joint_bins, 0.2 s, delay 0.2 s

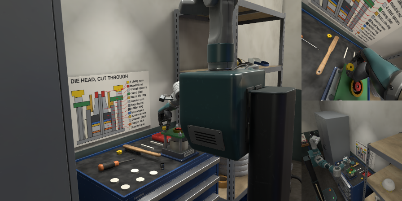R joints 105 74 -115 120 55 -59 65, 513 -284 154, 0 1 -100, 99 -14 0, 11, tips 16 29 124, 16 65 125, 7 45 63, -10 43 56, -22 42 51. Torso joints 850. Base. Camera -297 634 496, 69 -70 -16, -72 -70 -4

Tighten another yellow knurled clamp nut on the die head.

125 102 132 113 147 79 202 0 128 129 127 128 127 127 128 128 128 128 128 128 128 128 128 127 128 128 128
